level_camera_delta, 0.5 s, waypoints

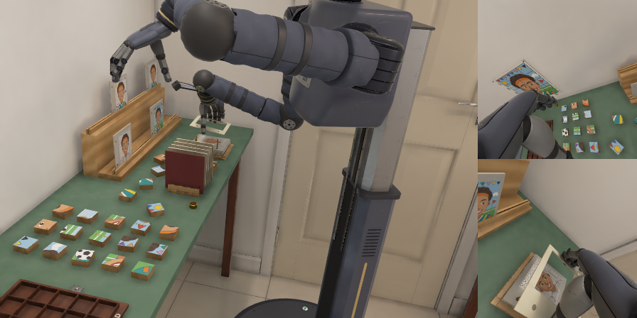R -64 590 1530, 7 100 -1, 18 0 98, 96, tips 15 -22 117, 21 113 120, 4 110 124, -12 112 119, -28 104 102. L -205 288 1037, 0 100 0, 99 0 15, 96, tips 15 12 123, 21 -106 124, 4 -106 125, -13 -107 122, -28 -104 102. Base. Camera 1470, 3 42 91, 100 -8 0

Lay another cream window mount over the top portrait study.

R502526512499504479500t498504501i500494503m500495501r500495502l500500500 L501501498500500500500 B500500500
